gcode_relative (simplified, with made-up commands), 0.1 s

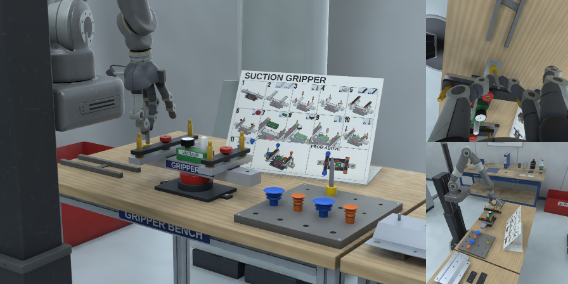R 485 144 157, 15 4 -99, 96 24 15, 6, tips 0 -17 176, 30 106 172, 0 12 178, -30 98 175. Base. Camera -924 -1084 555, 79 57 -24, 58 -81 -1

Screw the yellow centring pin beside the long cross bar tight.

G91 G1 X0.5 Y-0.3 Z-1.0 A0.3 B0.3 C-9.5 S0.0
